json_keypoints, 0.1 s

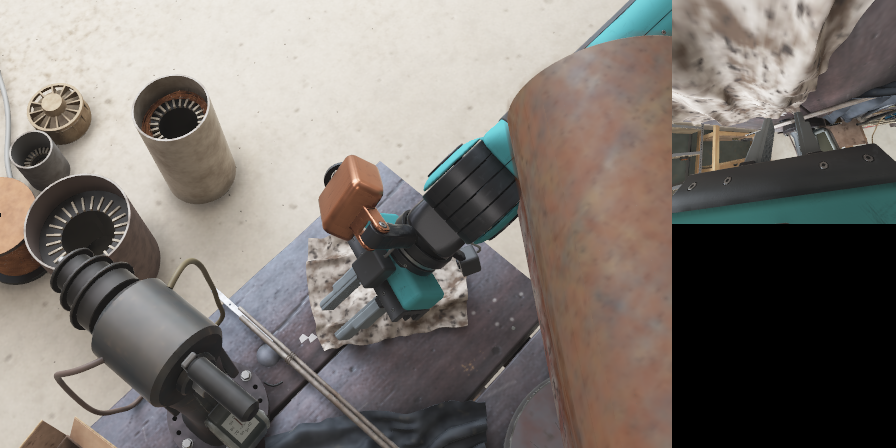R 784 -989 629, 33 -66 -67, 90 45 0, 29. Camera 1113 -912 1555, -43 -8 -90, 0 100 -9
{"arm": {"points": [744.3, -909.2, 710.0, 761.9, -999.8, 629.4, 806.0, -977.8, 629.4]}}

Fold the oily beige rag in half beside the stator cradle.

{"arm": {"points": [724.8, -912.0, 721.8, 752.8, -1000.7, 640.0, 801.8, -963.8, 639.7]}}
